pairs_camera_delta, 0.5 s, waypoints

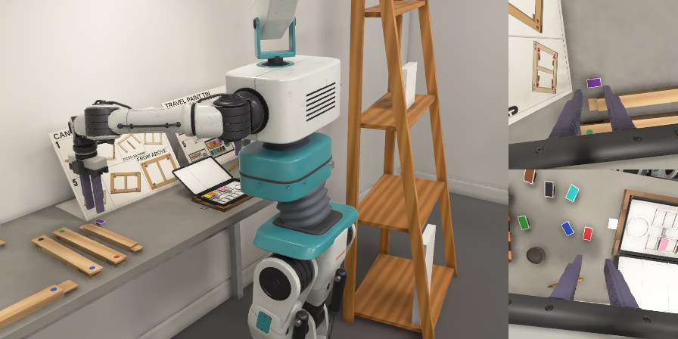R -41 -69 1988, 4 93 36, -64 30 -71, 40. L -490 114 1671, 5 93 35, 80 18 -58, 38. Base. Camera 745, -4 -93 -35

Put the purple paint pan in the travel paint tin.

R: position x=+0 y=+0 z=+0 | L: position x=+1 y=+18 z=+7 rotation rx=+0.1 ry=-0.2 rz=+0.4 | base forward=+0 left=+0 turn_left=+0.0
